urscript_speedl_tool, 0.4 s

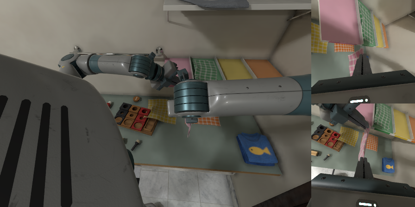R 122 418 365, 21 80 56, 98 -19 -9, 3. L 131 423 545, 75 58 30, 63 -78 -5, 2. Base. Camera 834, -2 71 71, 100 3 0

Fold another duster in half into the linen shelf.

speedl(in_tool([0.066, 0.059, -0.082, -0.02, 0.00, -0.02]), a=5) # right
rq_move(250) # right
speedl(in_tool([0.023, 0.111, -0.035, -0.26, 0.00, -0.10]), a=5) # left
rq_move(251) # left
set_base([0.000, 0.000, 0.000])
